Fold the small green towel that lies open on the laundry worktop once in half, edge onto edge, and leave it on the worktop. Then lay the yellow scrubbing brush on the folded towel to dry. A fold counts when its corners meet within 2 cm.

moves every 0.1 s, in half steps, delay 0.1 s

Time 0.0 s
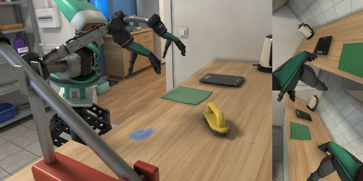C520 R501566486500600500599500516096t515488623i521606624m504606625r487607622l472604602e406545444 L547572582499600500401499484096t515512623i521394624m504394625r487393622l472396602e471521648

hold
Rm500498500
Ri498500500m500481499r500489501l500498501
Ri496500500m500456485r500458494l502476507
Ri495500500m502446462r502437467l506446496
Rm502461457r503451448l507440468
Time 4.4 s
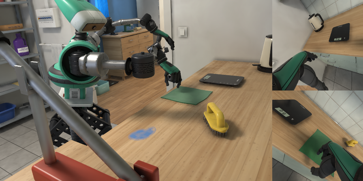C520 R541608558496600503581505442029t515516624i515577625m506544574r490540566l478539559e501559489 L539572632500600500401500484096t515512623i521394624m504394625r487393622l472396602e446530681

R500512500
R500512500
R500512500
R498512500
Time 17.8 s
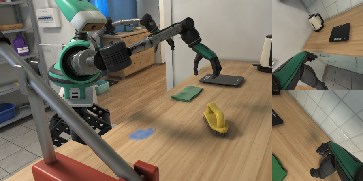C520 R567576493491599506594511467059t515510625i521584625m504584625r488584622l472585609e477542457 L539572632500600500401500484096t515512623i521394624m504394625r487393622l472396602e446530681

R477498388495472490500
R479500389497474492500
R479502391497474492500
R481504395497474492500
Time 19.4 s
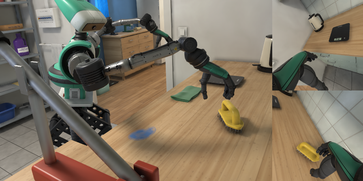C520 R564583449500600500600500499057t515511625i521583625m504583625r488584622l472585609e457553443 L539572632500600500401500484096t515512623i521394624m504394625r487393622l472396602e446530681

hold
R508498501
R518500504
R537500509e531482515 Le500502500
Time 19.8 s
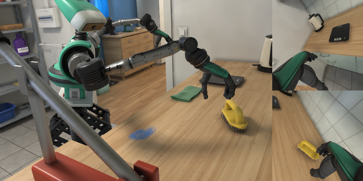C520 R565583449500600500600500499057t515511625i521583625m504583625r488584622l472585609e458553443 L539572632500600500401500484096t515512623i521394624m504394625r487393622l472396602e446530681

R549500510
R557496509500502498500
R553500512
R543500508
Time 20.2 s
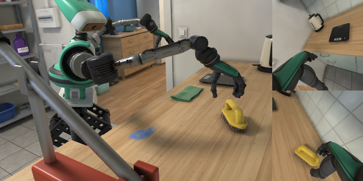C520 R575583451500600500600500499057t515511625i521583625m504583625r488584622l472585609e466549447 L539572632500600500401500484096t515512623i521394624m504394625r487393622l472396602e446531681

R529498506500502500500
R514500503
hold
hold
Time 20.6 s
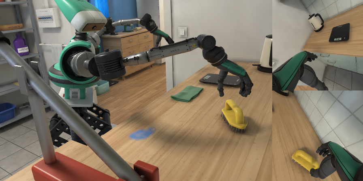C520 R580583452500600500600500498057t515511625i521583625m504583625r488584622l472585609e472547452 L539572632500600500401500484096t515512623i521394624m504394625r487393622l472396602e446530681

R498498498
hold
hold
R504510502
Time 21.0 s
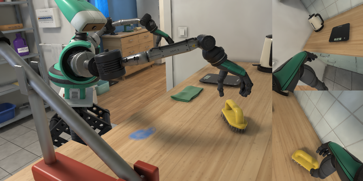C520 R580583452500600500600500498057t515511625i521583625m504583625r488584622l472585609e472547451 L539572632500600500401500484096t515512623i521394624m504394625r487393622l472396602e446531681

R510522503500502500500t500502500i500497500m500497500r500497500l500497500
R512536503500504500500t500504500i500495500m500495500r500495500l500495500
R512542501t500504500
R508544501t500501500i500499500m500499500
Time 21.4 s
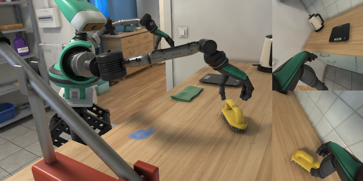C520 R582588453500600500600500496051t515513625i521579625m504579626r488580622l472581609e473548452 L539572632500600500401500484096t515512623i521394624m504394625r487393622l472396602e446531681

R502542502t500506499i500497499m500498499
R498534500t500501500i500499500m500499500
R498524498t500506499i500497500m500498500
R500512500t499499500i500501500m500500501
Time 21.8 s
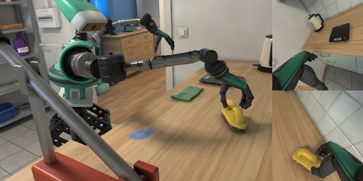C520 R582596453500600500600500496045t515517624i521577625m504578625r488579622l472580609e474551452 L539572632500600500401500484096t515512623i521394624m504394625r487393622l472396602e446531681

hold
Rm500501500
Rt500499500
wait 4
R498498500
hold
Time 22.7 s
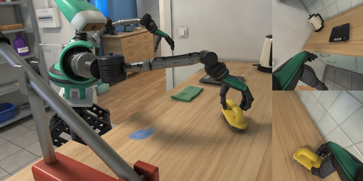C520 R583597453500600500600500496047t515516624i521577625m504578625r488579622l472580609e474551452 L539572632500600500401500484096t515512623i521394624m504394625r487393622l472396602e446531681

hold
R500498500
hold
Rt500505500i500495500m500494500r500494500l500494500
Rt500511500i500490500m500488500r500488500l500489500
Rt500512500i500489500m500488500r500488500l500488500
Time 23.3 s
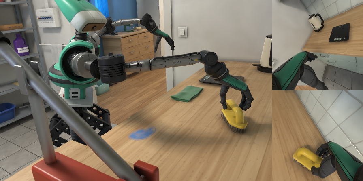C520 R582597453500600500600500496041t515519624i521574625m504574626r488575622l472577609e473551452 L539572632500600500401500484096t515512623i521394624m504394625r487393622l472396602e446531681

Rt500511500i500489500m500489499r500488500l501489500
Rt501500500i500501500m500499499r500495500l501495500
Rt501504498i500500499m500499499r500497500l500497500
Rt501510497i500498499m500499499r500498499
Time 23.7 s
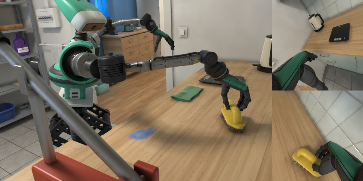C520 R582597453500600500600500496025t515526625i521567625m504565625r488564622l473565609e474551452 L539572632500600500401500484096t515512623i521394624m504394625r487393622l472396602e446531681

Rt501511497i500495499m500497499r500497499
R498494500i500494499m500496499r500497499
R496486500t500510498i500494499l500499500
R494474502
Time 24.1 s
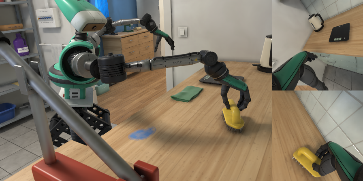C520 R582596453500600500600500496022t516529624i521566625m504565625r487563622l472564609e473551452 L539572632500600500401500484096t515512623i521394624m504394625r487393622l472396602e446531681

R491462507i500494498m500496499l500498500e496484496
R491458507t499511497
R492464505i500494499
R494478504
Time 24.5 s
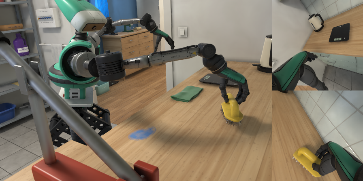C520 R581590454500600500600500496022t516528624i521566625m504564625r487562622l472562609e472549451 L539572632500600500401500484096t515512623i521394624m504394625r487393622l472396602e446530681

hold
hold
hold
R493496517500504500500
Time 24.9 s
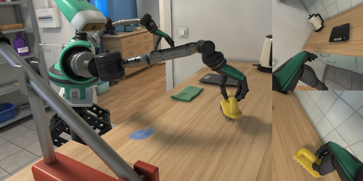C520 R580588454500600500600500496022t516528624i521566625m504564625r487562622l472562609e472548451 L539572632500600500401500484096t515512623i521394624m504394625r487393622l472396602e446530681

R489492537500508500500
R481488566500512500500
R475486586500516500500
R472484601500518500500
